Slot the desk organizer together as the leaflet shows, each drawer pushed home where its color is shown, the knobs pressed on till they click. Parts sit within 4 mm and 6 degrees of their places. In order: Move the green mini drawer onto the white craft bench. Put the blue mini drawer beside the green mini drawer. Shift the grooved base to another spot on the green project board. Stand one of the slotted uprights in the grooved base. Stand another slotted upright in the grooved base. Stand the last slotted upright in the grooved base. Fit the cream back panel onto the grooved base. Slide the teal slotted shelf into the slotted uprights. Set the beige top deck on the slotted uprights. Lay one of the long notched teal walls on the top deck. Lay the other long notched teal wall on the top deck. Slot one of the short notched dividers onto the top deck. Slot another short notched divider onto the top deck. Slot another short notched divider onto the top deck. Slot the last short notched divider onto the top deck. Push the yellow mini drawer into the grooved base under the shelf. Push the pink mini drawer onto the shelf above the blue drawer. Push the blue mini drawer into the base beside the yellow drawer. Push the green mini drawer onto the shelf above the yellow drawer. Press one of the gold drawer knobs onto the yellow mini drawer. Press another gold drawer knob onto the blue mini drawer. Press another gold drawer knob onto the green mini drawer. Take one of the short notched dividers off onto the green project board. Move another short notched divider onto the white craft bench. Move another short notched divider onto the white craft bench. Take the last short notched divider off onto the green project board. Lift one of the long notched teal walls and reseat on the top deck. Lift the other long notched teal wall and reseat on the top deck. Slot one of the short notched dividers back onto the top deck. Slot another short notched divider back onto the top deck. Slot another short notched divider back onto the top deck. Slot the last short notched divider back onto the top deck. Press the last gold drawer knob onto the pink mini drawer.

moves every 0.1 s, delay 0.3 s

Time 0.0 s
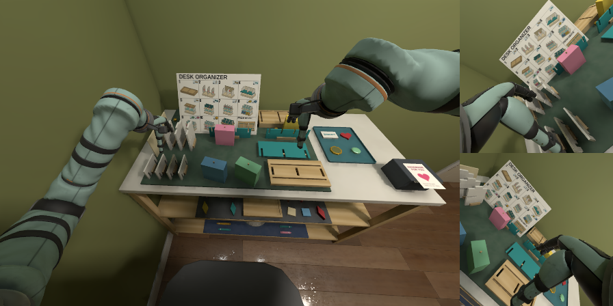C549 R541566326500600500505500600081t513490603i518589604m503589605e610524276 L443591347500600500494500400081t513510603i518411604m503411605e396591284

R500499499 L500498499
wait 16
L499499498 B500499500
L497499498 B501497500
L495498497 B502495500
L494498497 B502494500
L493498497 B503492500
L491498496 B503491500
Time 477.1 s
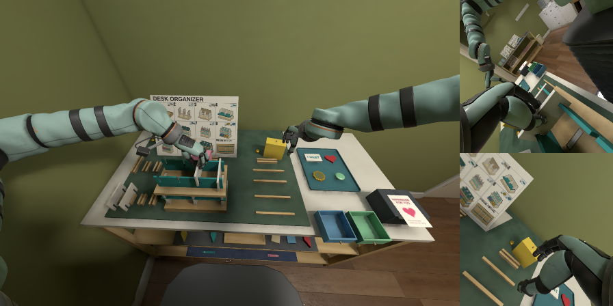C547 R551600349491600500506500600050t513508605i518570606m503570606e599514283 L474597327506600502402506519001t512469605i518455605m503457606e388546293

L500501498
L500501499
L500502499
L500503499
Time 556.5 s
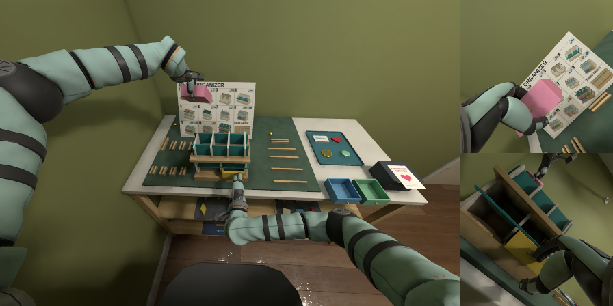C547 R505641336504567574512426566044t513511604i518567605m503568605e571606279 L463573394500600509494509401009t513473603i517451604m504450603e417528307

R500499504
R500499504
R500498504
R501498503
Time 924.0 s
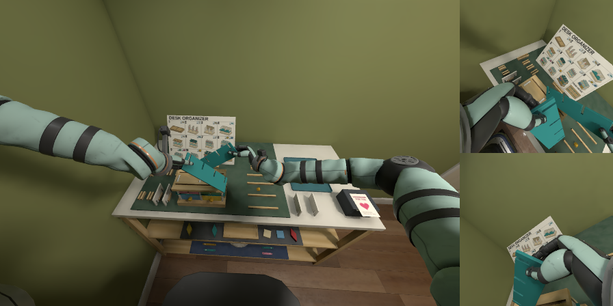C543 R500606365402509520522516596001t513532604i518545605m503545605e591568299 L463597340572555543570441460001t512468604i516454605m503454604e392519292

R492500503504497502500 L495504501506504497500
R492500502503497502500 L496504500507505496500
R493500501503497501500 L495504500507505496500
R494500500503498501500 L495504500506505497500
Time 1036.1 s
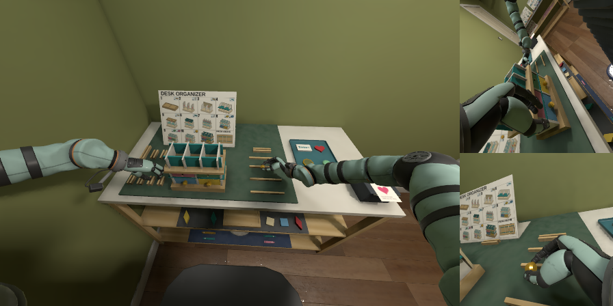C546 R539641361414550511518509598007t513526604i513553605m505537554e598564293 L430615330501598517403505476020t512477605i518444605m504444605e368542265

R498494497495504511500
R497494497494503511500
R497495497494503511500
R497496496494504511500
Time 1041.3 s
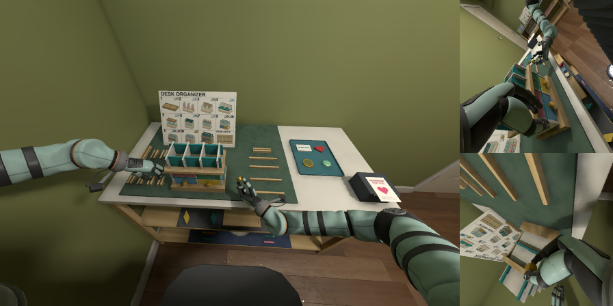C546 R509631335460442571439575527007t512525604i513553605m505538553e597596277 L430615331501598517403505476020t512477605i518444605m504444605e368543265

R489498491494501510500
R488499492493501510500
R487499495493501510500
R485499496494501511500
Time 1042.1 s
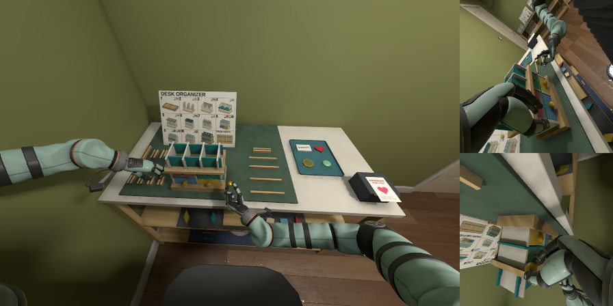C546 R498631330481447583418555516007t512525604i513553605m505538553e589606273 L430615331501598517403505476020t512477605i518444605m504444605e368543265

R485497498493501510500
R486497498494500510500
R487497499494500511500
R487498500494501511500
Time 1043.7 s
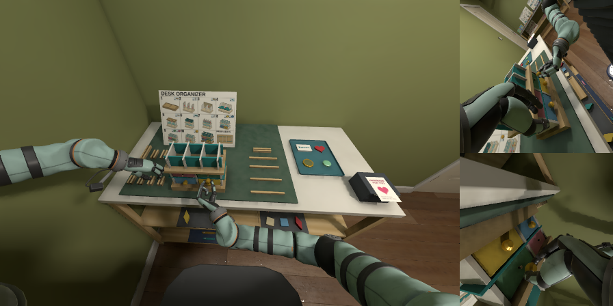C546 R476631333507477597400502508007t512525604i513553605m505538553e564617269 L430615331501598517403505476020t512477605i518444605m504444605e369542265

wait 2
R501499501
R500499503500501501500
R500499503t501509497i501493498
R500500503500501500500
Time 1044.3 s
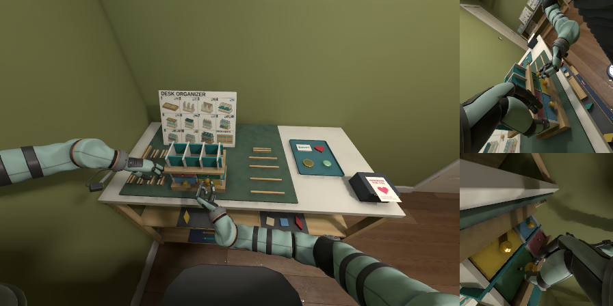C546 R476631333508479597400501508007t512525604i513553605m505538553e563617268 L430615331501598517403505476020t512477605i518444605m504444605e369543265

R500499503
R500498503
hold
hold
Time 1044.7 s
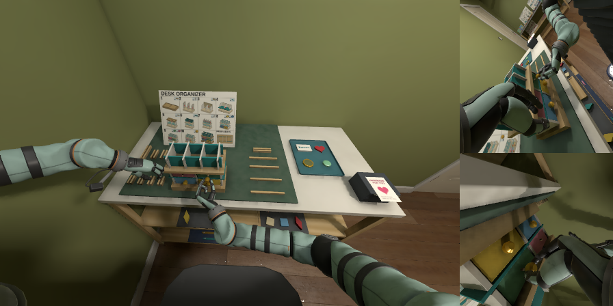C546 R476631335509479597400500509007t512526604i513553605m505538553e562617269 L430615331501598517403505476020t512477605i518444605m504444605e369542265

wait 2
R502498500
R502498500500499500500
R502499500500498500500
hold
R501498500
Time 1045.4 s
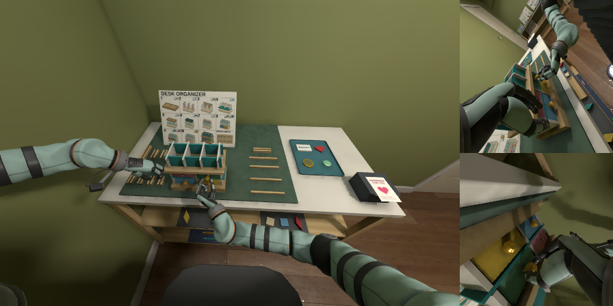C546 R476631336509479597400501509007t512526604i513553605m505538553e562617269 L430615331501598517403505476020t512477605i518444605m504444605e369543265

R501498500
R501498501
hold
R501499500
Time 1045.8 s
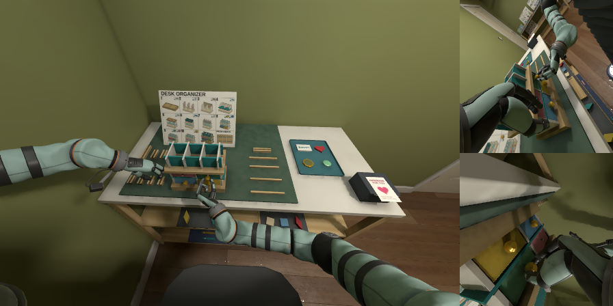C546 R476631337507479597400501508007t512526604i513553605m505538553e563616270 L430615331501598517403505476020t512477605i518444605m504444605e368542265

R501499501
hold
R501498500
R501498500
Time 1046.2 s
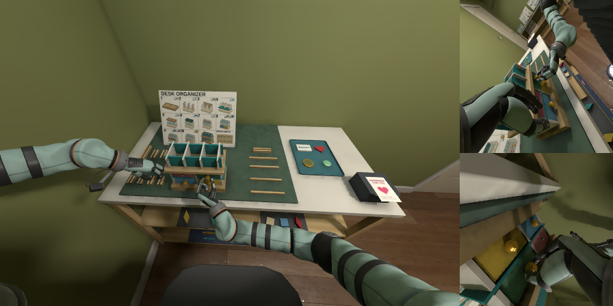C546 R476631337507479597400501508007t512526604i513553605m505538553e563616270 L430615331501598517403505476020t512477605i518444605m504444605e369542265

R501498501
R501499501
hold
R501498500
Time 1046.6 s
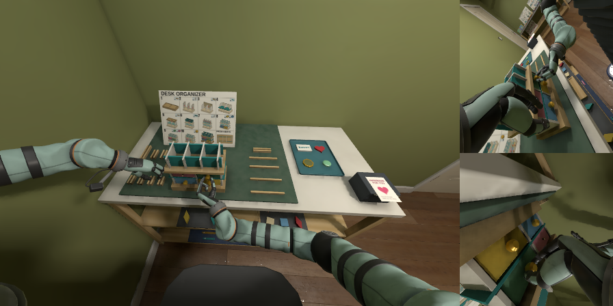C546 R476631338507479597400501508007t512526604i513553605m505538553e562616271 L430615331501598517403505476020t512477605i518444605m504444605e369542265

R501498500
R501499501
R501499501
hold
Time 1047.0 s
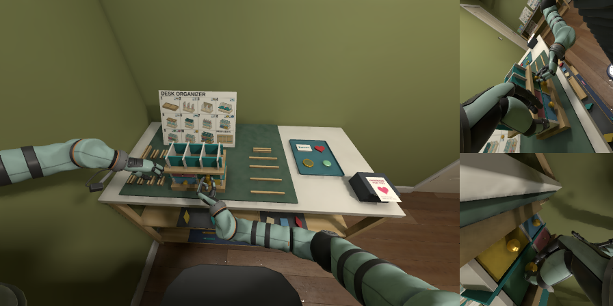C546 R476631339507479597400501508007t512526604i513553605m505538553e562616271 L430615331501598517403505476020t512477605i518444605m504444605e369542265

R501499500
hold
hold
Rt502510497i502490497
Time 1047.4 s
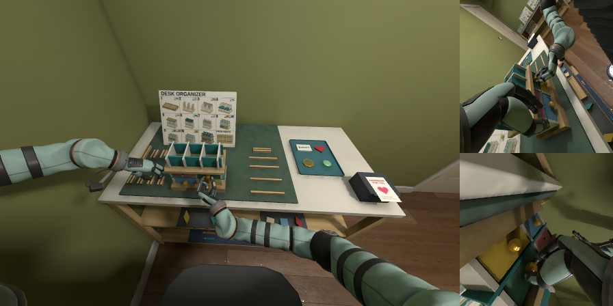C546 R476631339507479597400501508007t512526604i513553605m505538553e562616271 L430615331501598517403505476020t512477605i518444605m504444605e369542265

R501498500t502513496i502487496
hold
Rt502514496
R501497499
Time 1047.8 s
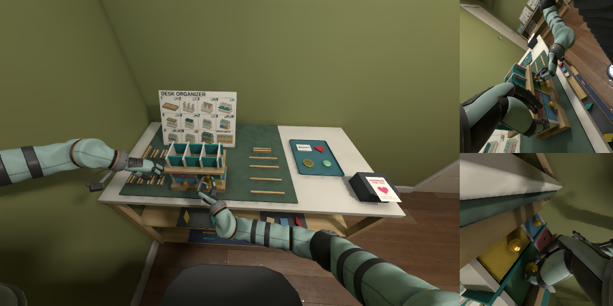C546 R476631340507479597400501508007t512526604i513553605m505538553e562616271 L430615331501598517403505476020t512477605i518444605m504444605e369543266

hold
R501498500
hold
R500499500
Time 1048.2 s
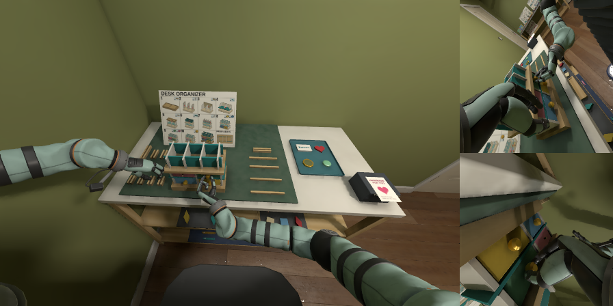C546 R476631340507479597400501508006t512527604i513553605m505538553e562616271 L430615331501598517403505476020t512477605i518444605m504444605e369543266

R500499501
R501498501
hold
R501498501
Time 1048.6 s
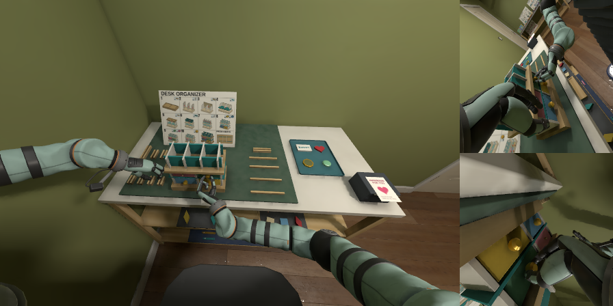C546 R476631340507479597400501508006t512527604i513553605m505538553e562615271 L430615331501598517403505476020t512477605i518444605m504444605e368543266

hold
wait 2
R501499501
R501498502
hold
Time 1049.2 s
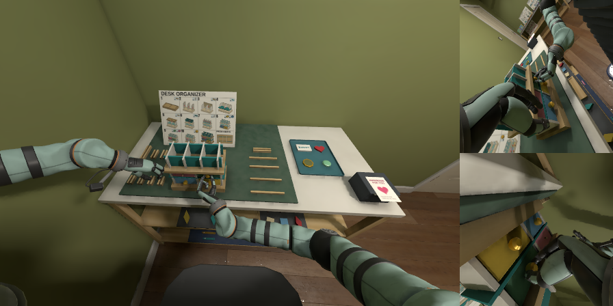C546 R476631340507479597400501508006t512527604i513553605m505538553e562615272 L430615331501598517403505476020t512477605i518444605m504444605e368543266

hold
R501499502
hold
R501499502
hold
R501499503
hold
R501499499t504513496
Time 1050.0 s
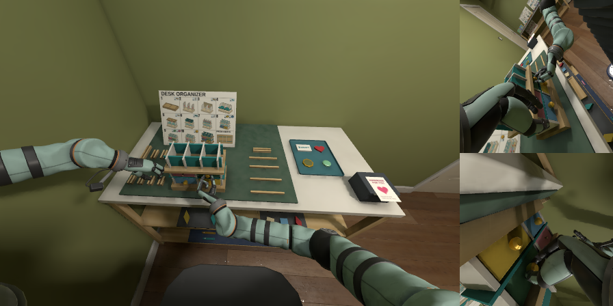C546 R476631341507479597400501508006t511527604i513553605m505538553e562615272 L430615331501598517403505476020t512477605i518444605m504444605e368543266

hold
hold
hold
hold
hold
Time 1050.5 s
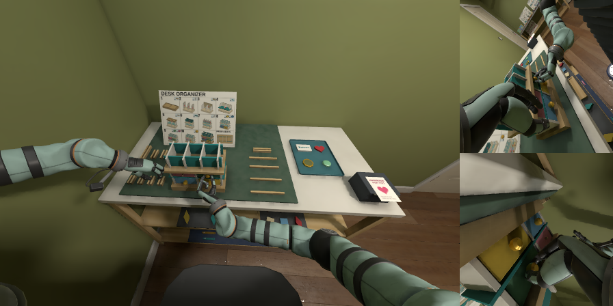C546 R476631341507479597400501508006t512527604i513552605m505538553e562615272 L430615331501598517403505476020t512477605i518444605m504444605e369543266

R501498500
R502498499
R501498497
R501499497
R501499496t502509498i501492498
R501498496t502505499i501495499
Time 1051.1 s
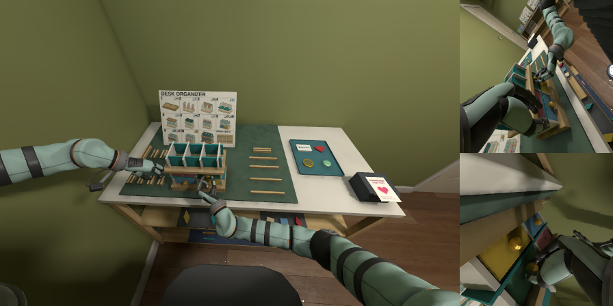C546 R476631340507479597400501508006t512527604i513553605m505538553e562615272 L430615331501598517403505476020t512477605i518444605m504444605e369543266

R500498496m500500501
hold
hold
hold
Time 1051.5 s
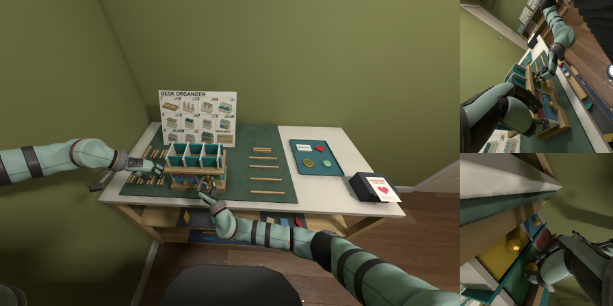C546 R476631339507479597400501508007t513526604i513553605m505538553e562616271 L430615331501598517403505476020t512477605i518444605m504444605e368542265

hold
hold
R501498500
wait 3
Rt501503499i500497499
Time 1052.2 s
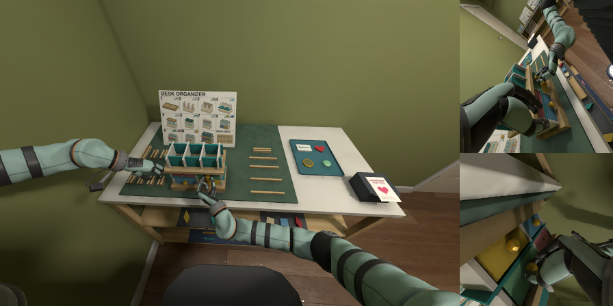C546 R476631339507479597400501508007t513526604i513553605m505538553e562616271 L430615331501598517403505476020t512477605i518444605m504444605e369542265

Rt500499500i500499500
Ri500501500
Rt500499500i500502500
Rt500498500i500503500
Rt500497500i500503500
Rt500491500i500508500m500499503
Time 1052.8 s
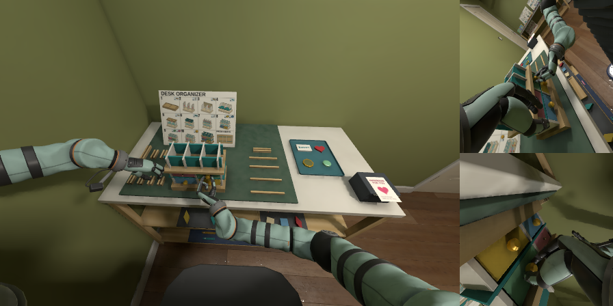C546 R476631339507479597400501508009t513525604i513554605m505538554e562616271 L430615331501598517403505476020t512477605i518444605m504444605e369542265

Rm500499506
Rm500499506
Rm500500505
Rm500500503
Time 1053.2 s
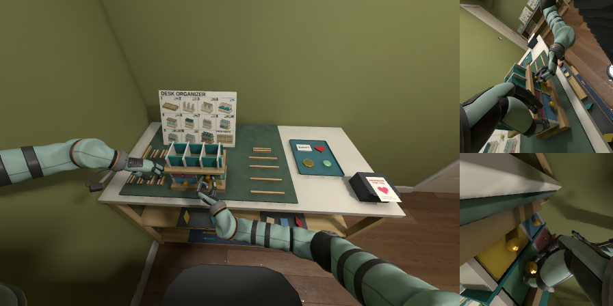C546 R476631339507479597400501508017t513519604i513560605m505537555e562616271 L430615331501598517403505476020t512477605i518444605m504444605e369542265

Rm500500502
hold
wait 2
R501499500
R501499501
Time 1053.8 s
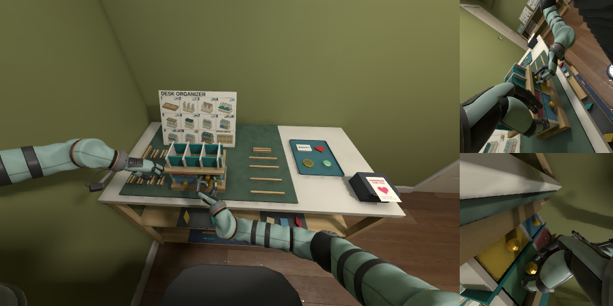C546 R476631339507479597400501508022t513515604i513564605m505537562e562616271 L430615331501598517403505476020t512477605i518444605m504444605e369542265

R501499502
hold
R501498501
hold
hold
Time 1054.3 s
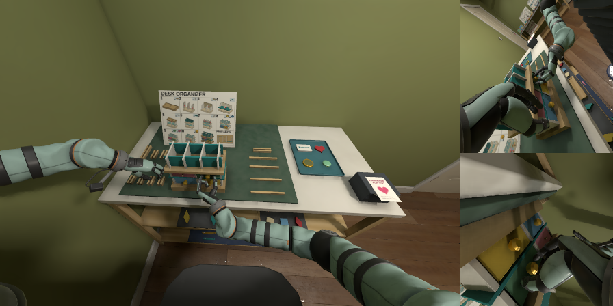C546 R476631340507479597400501508022t513515604i513564605m505537562e562616271 L430615331501598517403505476020t512477605i518444605m504444605e369542265

hold
R501498498i499500500 L501498499
R500498495 L500497499
R500499492 L500495499501500500500
R501499490 L500494498502500499500
R501498486 L500493498502500499500
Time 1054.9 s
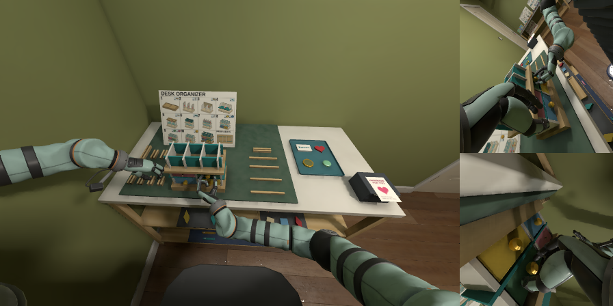C546 R476631340507479597400501508022t513515604i513564605m505537562e562615271 L430615331501598517403505476020t512477605i518444605m504444605e369542265

R501498483 L499492499502499499500
R505497484499500501500 L499489501503499499500
R511495486497500501500 L499486502504500498500
R518493489494501502500 L500484504505500497500
